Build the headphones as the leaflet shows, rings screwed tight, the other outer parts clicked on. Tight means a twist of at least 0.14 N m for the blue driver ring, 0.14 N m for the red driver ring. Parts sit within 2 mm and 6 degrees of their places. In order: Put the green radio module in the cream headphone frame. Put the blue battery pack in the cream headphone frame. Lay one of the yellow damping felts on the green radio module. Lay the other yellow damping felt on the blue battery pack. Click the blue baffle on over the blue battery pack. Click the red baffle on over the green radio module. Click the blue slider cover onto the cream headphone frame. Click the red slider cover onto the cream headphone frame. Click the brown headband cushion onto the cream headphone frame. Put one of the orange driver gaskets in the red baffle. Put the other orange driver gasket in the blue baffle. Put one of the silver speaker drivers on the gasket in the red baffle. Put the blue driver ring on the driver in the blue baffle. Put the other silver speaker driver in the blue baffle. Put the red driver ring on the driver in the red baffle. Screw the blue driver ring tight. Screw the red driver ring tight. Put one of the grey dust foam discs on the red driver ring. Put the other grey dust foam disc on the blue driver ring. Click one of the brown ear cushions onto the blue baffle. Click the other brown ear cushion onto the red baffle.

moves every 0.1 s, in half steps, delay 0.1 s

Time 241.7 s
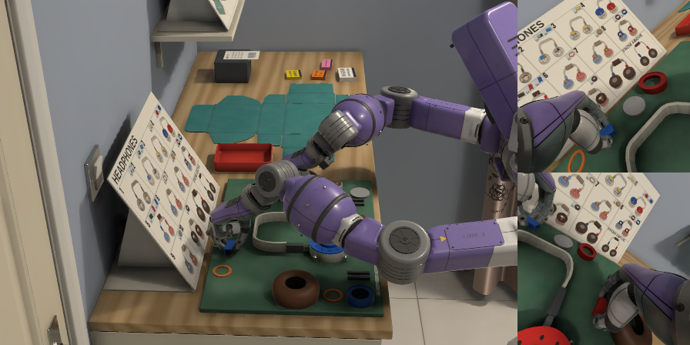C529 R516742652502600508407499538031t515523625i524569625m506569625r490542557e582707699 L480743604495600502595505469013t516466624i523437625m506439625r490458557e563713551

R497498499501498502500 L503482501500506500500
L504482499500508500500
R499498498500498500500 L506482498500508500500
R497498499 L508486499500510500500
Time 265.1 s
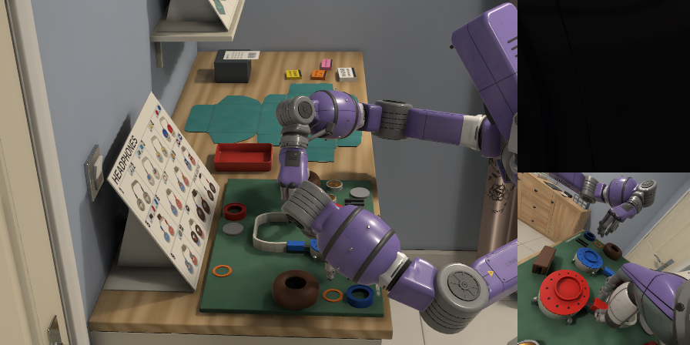C529 R518738631500600496488496401013t515532624i523560625m506560625r490542556e578712692 L534730564500600500456500410031t515476624i524430625m506430625r490459566e578710513

R500500500
hold
Rt501512497i499492497m500493497r500501499
hold
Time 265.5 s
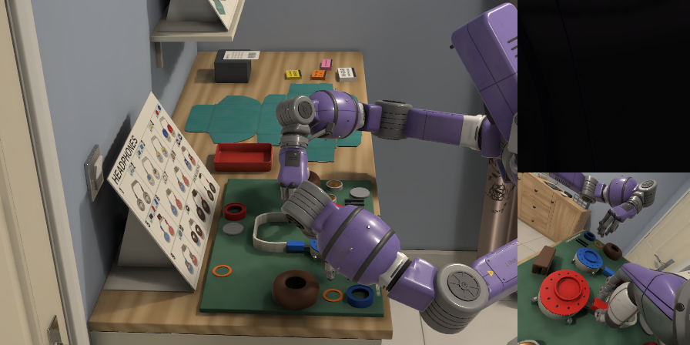C529 R518738631500600496488496401013t515532624i523560626m506560625r490542556e578712692 L534730564500600500456500410031t515476624i524430625m506430625r490459566e578711513

hold
hold
hold
hold
hold
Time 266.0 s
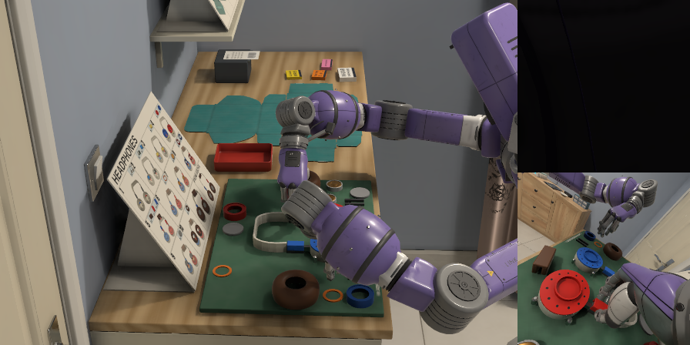C529 R518738631500600496488496401013t515531624i524559625m507560625r490543555e578712692 L534730564500600500456500410031t515476624i524430625m506430625r490459566e578710513

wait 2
R498498501500504500500
R498498501500506500500
hold
R500500500500502500500
hold
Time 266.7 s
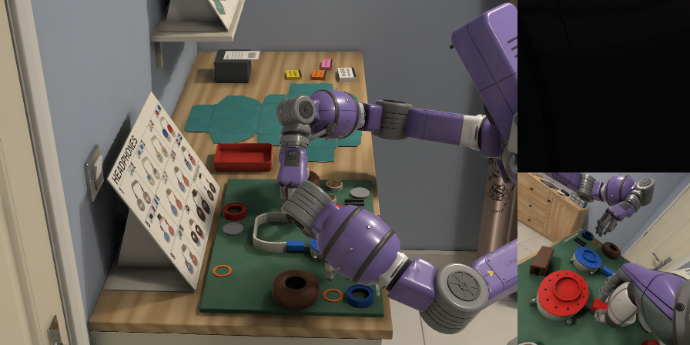C529 R518737631500600496485496401013t515531624i524559625m507560625r490543555e578712693 L534730564500600500456500410031t515476624i524430625m506430625r490459566e578710513

hold
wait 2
R500502500
R500504500
hold
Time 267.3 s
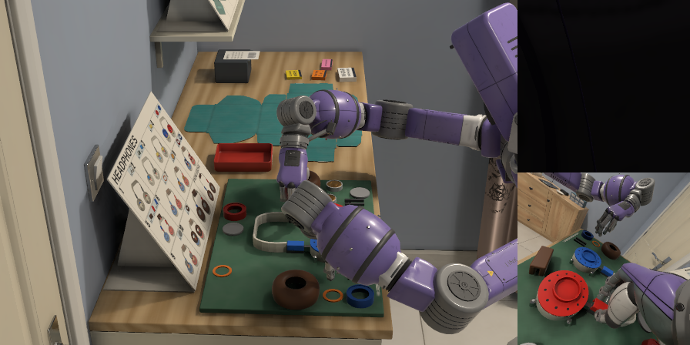C529 R518738631500600496485496401013t515531624i524559625m507560625r490543555e578712693 L534730564500600500456500410031t515476624i524430625m506430625r490459566e578710513

R501504502t502514496i499494498m499494497
R500504500
R500506500
R500506500
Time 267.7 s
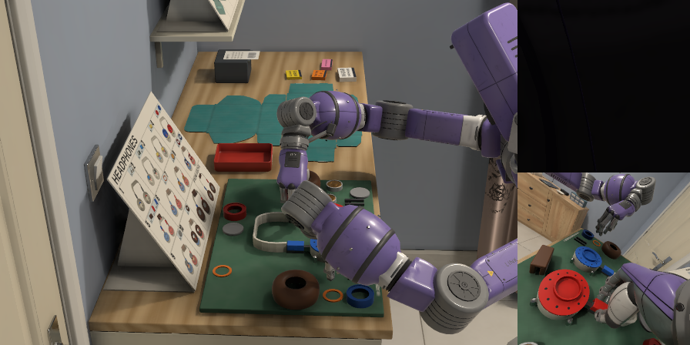C529 R518738631500600496485496401013t515531624i524559625m506560625r490543555e578713693 L534730564500600500456500410031t515476624i524430625m506430625r490459566e578710513

R500506500
R498504501
R498504501
R500504500
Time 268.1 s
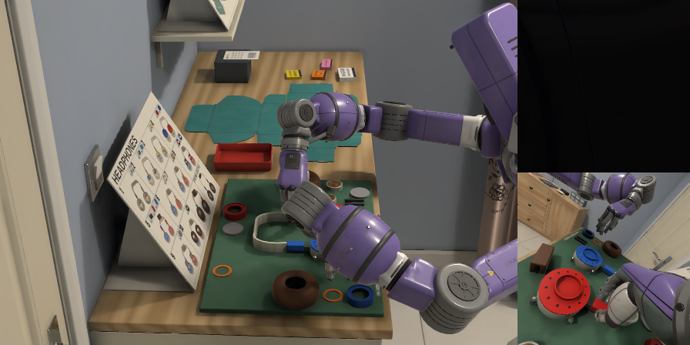C529 R518739631500600496485496401013t515531624i524559625m506560625r490543555e579713693 L534730564500600500456500410031t515476624i524430625m506430625r490459566e578710513

R500506500
R500506500
R500506500
hold
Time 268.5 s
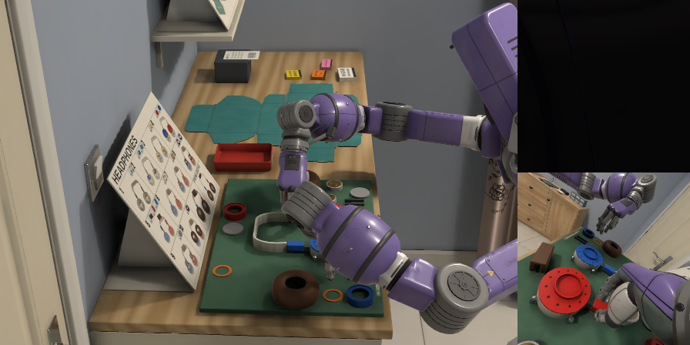C529 R518740631500600496485496401013t515531624i524559625m506560625r490543555e579714693 L534730564500600500456500410031t515476624i524430625m506430625r490459566e578710513

R500500500
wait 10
R500502500
R500506500
hold
hold
hold
Rt503514496
hold
hold
R498500501
R498498501
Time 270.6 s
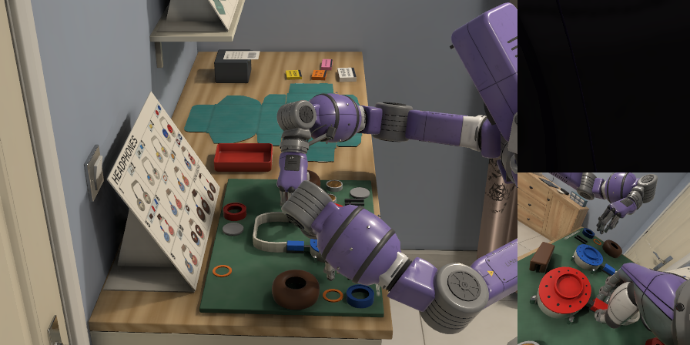C529 R518740631500600496485496401013t515531624i524559625m506560625r490543555e579714693 L534730564500600500456500410031t515476624i524430625m506430625r490459566e578710513

R500498500
hold
R500498500
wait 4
R501500502t501507498i499497499m500497499
Rt501500500i500499500m500499500
Rt500499500i500501500m500501500
R500500500t500498500i500502500m500502500
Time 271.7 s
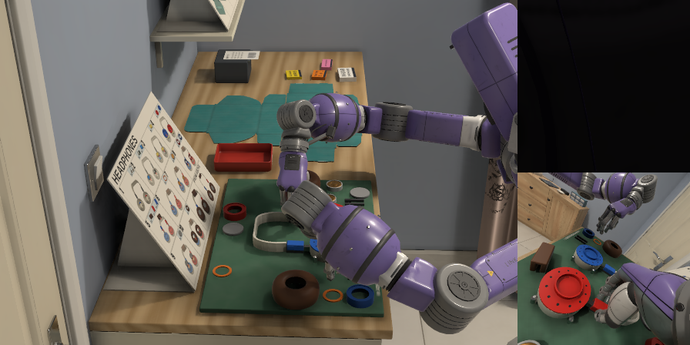C529 R518740631500600496485496401014t515530624i524559625m507560625r490543555e579714693 L534730564500600500456500410031t515476624i524430625m506430625r490459566e578710513

Rt500498500i500502500m500502500
Rt500497500i500503500m500503500
Rt500492500i500510500m500509500r500498504
Rt500493500i500510500m500509500r500497506
Ri500508500m500507500r500498508
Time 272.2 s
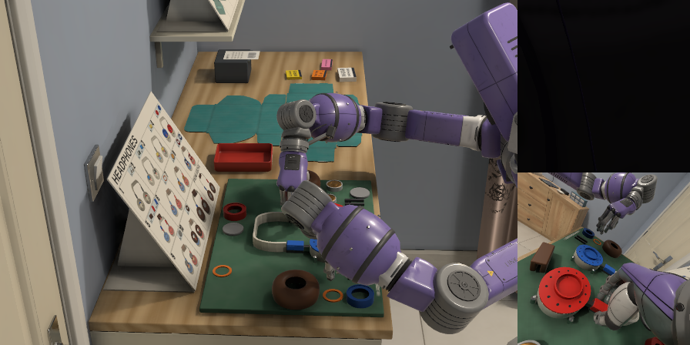C529 R518740631500600496485496401024t515526624i524564625m507565625r490543556e579714693 L534730564500600500456500410031t515476624i524430625m506430625r490459566e578710513

hold
R500492500r500500504
R500484500m500501500
R501476497500502500500r500500502
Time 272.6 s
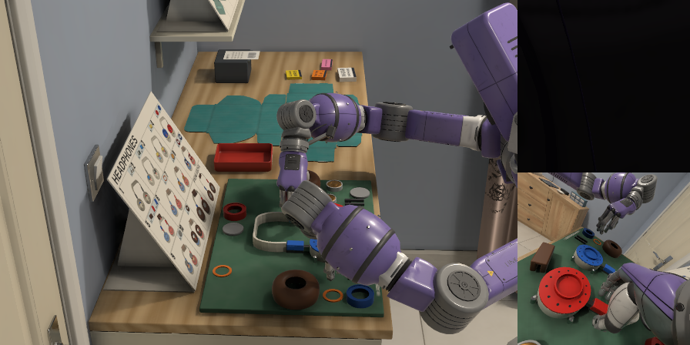C529 R518740631500600496485496401036t515521624i524572625m507572625r490541564e579713693 L534730564500600500456500410031t515476624i524430625m506430625r490459566e578710513

R505476496500506500500
R509478495500508500500r500500501
R513484496500512500500
R518488496500514500500
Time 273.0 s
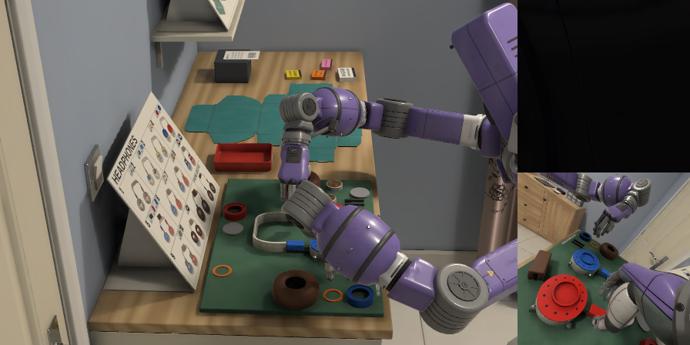C529 R519735631500600496481496402036t515521624i524572625m507573625r490541566e579711694 L534730564500600500456500410031t515476624i524430625m506430625r490459566e578710513

R520490496500516500500
R521492495500518500500
R521492495500518500500
R523492494498520501500
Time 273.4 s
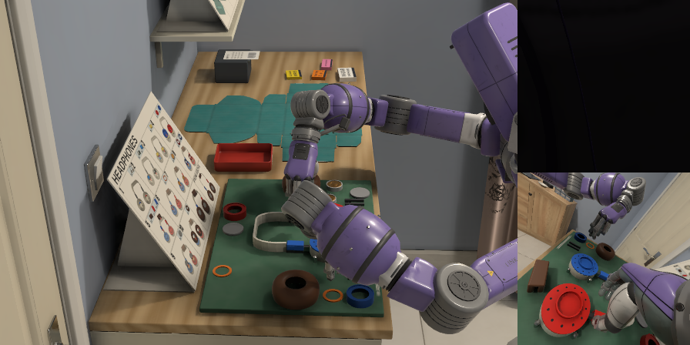C529 R523733630499600496470496405036t515521624i524572625m507573625r490540566e581711698 L534730564500600500456500410031t515476624i524430625m506430625r490459566e578710513

R523490492498520501500
R525492492500522500500
R525490492500522500500e513484519
R527490493500522500500
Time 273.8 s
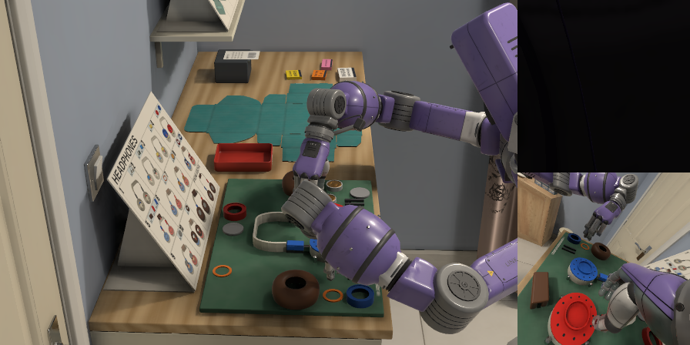C529 R527731628498600496456496410036t515521624i524572625m507573625r490540566e584710702 L534730564500600500456500410031t515476624i524430625m506430625r490459566e578711513

R527492493500522500500
R527494491500522500500
R528498489499522498500
R530500490499524498500
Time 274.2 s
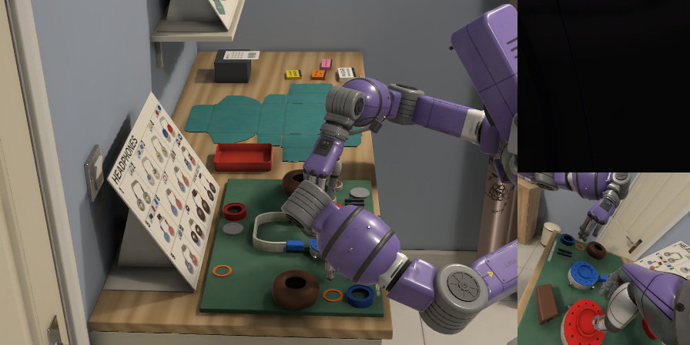C529 R533729626497600496442496418036t515521624i524572625m507573625r490540566e587707706 L534730564500600500456500410031t515476624i524430625m506430625r490459566e578711513

R531502492500524500500
R529502492500522500500
R528502490500522500500
R527502491500522500500
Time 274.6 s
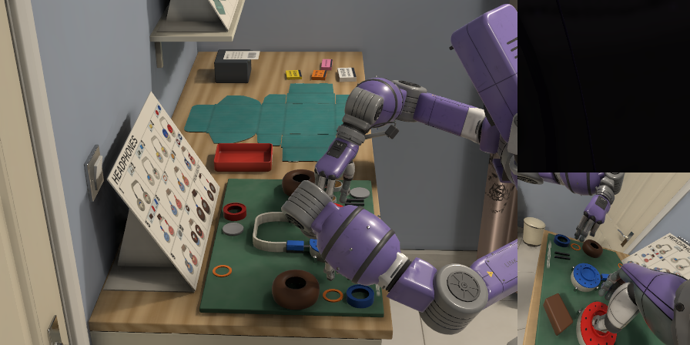C529 R539729624497600497429495429036t515521624i524572625m507573625r490540566e588706708 L534730564500600500456500410031t515476624i524430625m506430625r490459566e578711513

R527502491500522500500
R527502491500522500500
R527502491500520500500
R527502491500520500500
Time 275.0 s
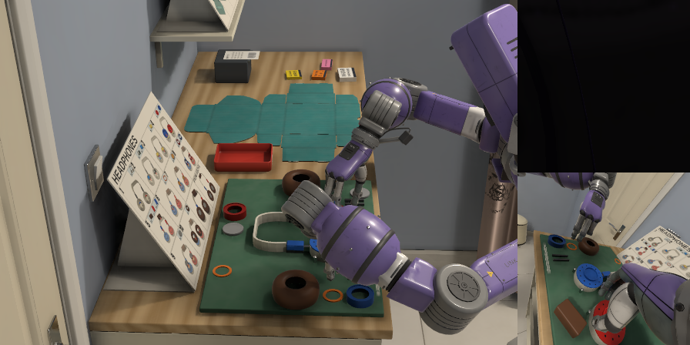C529 R545730623496600497419495442036t515521624i524572625m507573625r490540566e588705707 L534730564500600500456500410031t515476624i524430625m506430625r490459566e578711513

R525502492500518500500
R523502492500518500500
R521504493502516499500
R520506496502516499500
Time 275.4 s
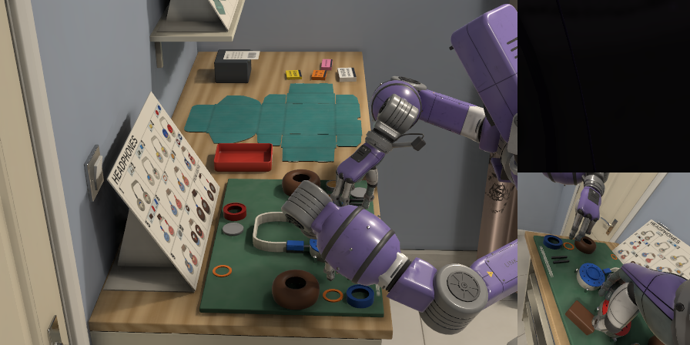C529 R550730621496600497412495454036t515521624i524572625m507573625r490540566e587703706 L534730564500600500456500410031t515476624i524430625m506430625r490459566e578711513

R518508496500514500500e496492493
R514512497500512500500
R512516498499510498500
R509518497499508498500
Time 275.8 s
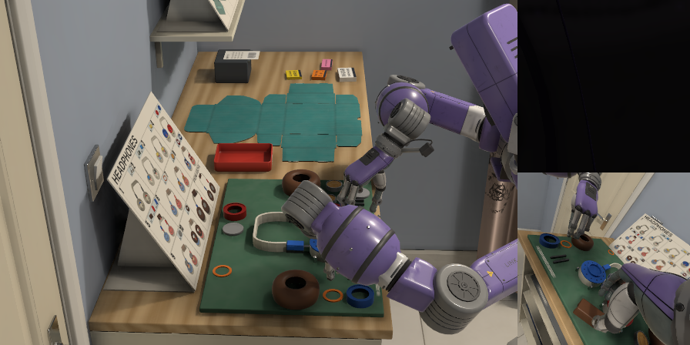C529 R553732620495600498407495463036t515521624i524572625m507573625r490540566e586702704 L534730564500600500456500410031t515476624i524430625m506430625r490459566e578711513

R508516497500506500500
R506510498500504500500
hold
R500500500
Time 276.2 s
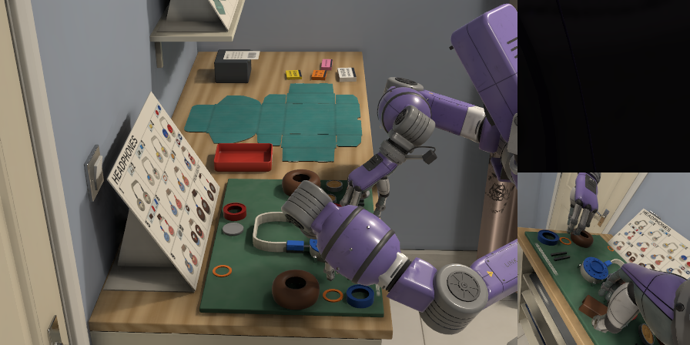C529 R555735620496600498406495467036t515521624i524572625m507573625r490540566e585703703 L534730564500600500456500410031t515476624i524430625m506430625r490459566e578711513

hold
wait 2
R500504500
R499508498
R499512498
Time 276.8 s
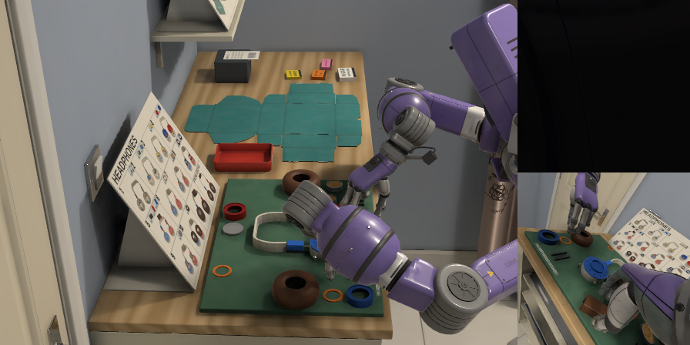C529 R555736620496600498406496468036t515521624i524572625m507573625r490540566e585703703 L534730564500600500456500410031t515476624i524430625m506430625r490459566e578711513

R497512499
R498512501
R498512501
R499512498500498500500
